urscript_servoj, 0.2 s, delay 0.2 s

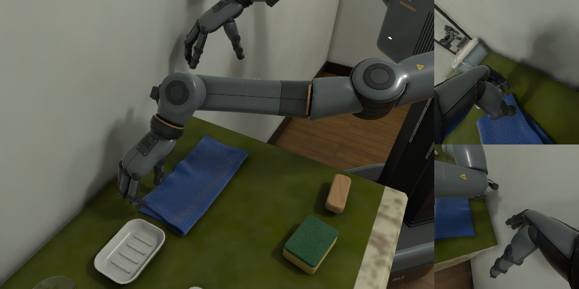R joints 82 59 -59 96 -113 81 -126, 601 -80 912, 0 0 -100, 100 0 0, 96, tips 17 -13 122, 29 106 124, 6 107 125, -18 107 121. L joints 75 13 -51 29 31 -67 62, 813 147 764, 0 1 -100, -89 -46 0, 40, tips 16 -18 124, 26 -75 125, 6 -75 125, -15 -75 121. Torso joints 465. Camera 784 658 1320, -18 -72 -67, -97 25 -1
servoj([1.4266, 1.0269, -1.0223, 1.6752, -1.9746, 1.4075, -2.1917]) # right
rq_move(0) # right
set_thumb([0.017, -0.013, 0.122]) # right
set_index([0.029, 0.106, 0.124]) # right
set_middle([0.006, 0.107, 0.125]) # right
set_ring([-0.018, 0.107, 0.121]) # right
servoj([1.3069, 0.2297, -0.8842, 0.5141, 0.5331, -1.1667, 1.0751]) # left
rq_move(149) # left
set_thumb([0.016, -0.018, 0.124]) # left
set_index([0.026, -0.075, 0.125]) # left
set_middle([0.006, -0.075, 0.125]) # left
set_ring([-0.015, -0.075, 0.121]) # left
set_torso([0.465])

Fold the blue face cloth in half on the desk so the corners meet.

servoj([1.2928, 0.2163, -0.8942, 0.4792, 0.5316, -1.1253, 1.0757]) # left
set_ring([-0.015, -0.074, 0.121]) # left
